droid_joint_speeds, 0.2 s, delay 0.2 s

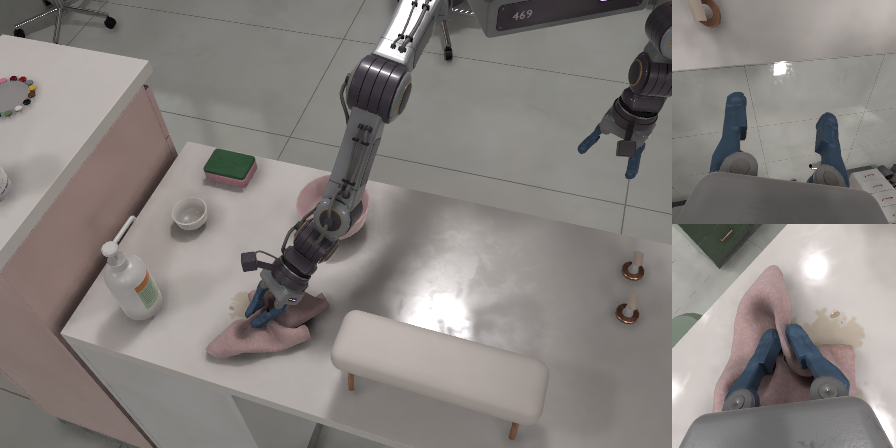R joints 87 35 -7 59 19 14 -147, 400 -639 786, 31 -72 -63, -92 -39 -1, 5. L joints 108 11 74 110 62 -11 143, 311 0 924, -1 -18 -98, -74 -66 13, 72. Torso joints 478. Base. Camera 1022 -511 1804, -61 3 -79, 17 98 -9

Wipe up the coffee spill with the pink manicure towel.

[0.23, -0.09, -0.01, 0.58, 0.19, 0.29, 0.17, 1.00, 0.00, 0.00, 0.00, 0.00, 0.00, 0.00, 0.01, 0.00, 0.000, 0.000, 0.000, 0.00]
